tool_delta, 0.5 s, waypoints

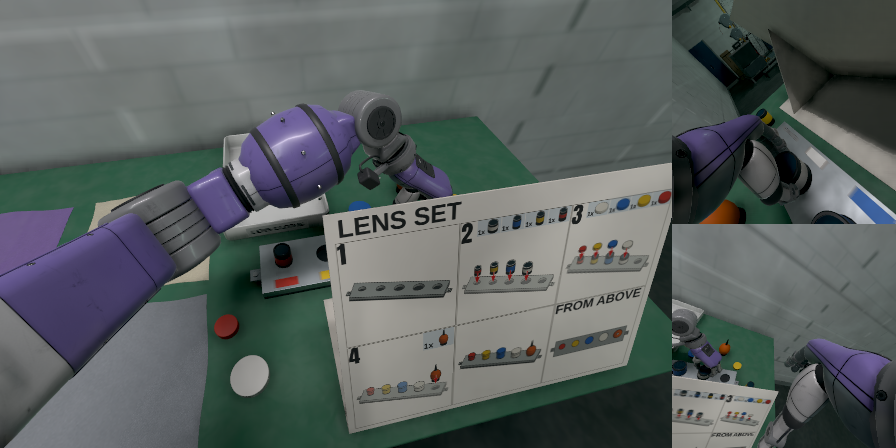R 319 39 186, 0 100 0, 21 0 98, 96, tips 15 -12 123, 21 106 124, 4 106 125, -13 107 122. L 147 419 353, 0 100 0, -100 0 6, 41, tips 14 -19 124, 23 -75 126, 6 -74 125, -10 -43 56. Base. Head 12 50. Camera 483, 0 77 64, 100 0 0

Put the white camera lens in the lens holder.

R500500500500500500500t500500500r500500500 L500499513500500499486t502482496i499508499m500509498r500501500 B500500500
